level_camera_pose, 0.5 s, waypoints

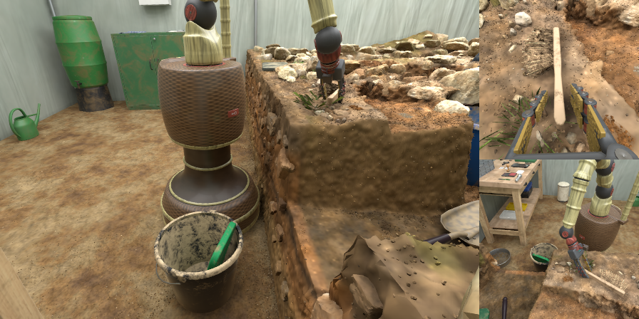R 377 265 1068, 34 78 53, 85 -1 -52, 50. Camera 955, -1 46 89, 100 2 0
R594566517534578553585499448050

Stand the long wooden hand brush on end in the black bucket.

R594567517533578553585500447000
